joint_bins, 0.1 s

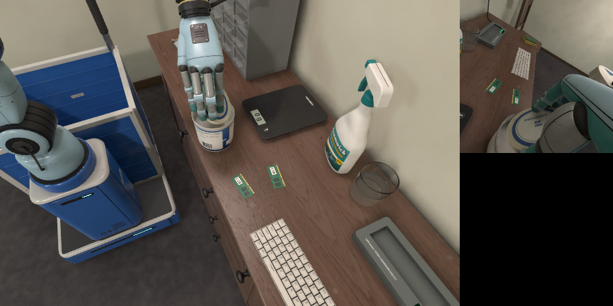R joints -80 6 1 107 -41 75 109, 468 489 967, 5 1 -100, 97 -25 5, 87, tips 22 6 151, 24 98 154, 4 123 149, -17 126 143, -32 113 127. Camera 910 347 1385, -53 21 -82, 39 92 -2

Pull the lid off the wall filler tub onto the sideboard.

128 128 128 128 128 128 128 153 128 128 128 128 128 128 128 128 128 128 131 128 128 128 128
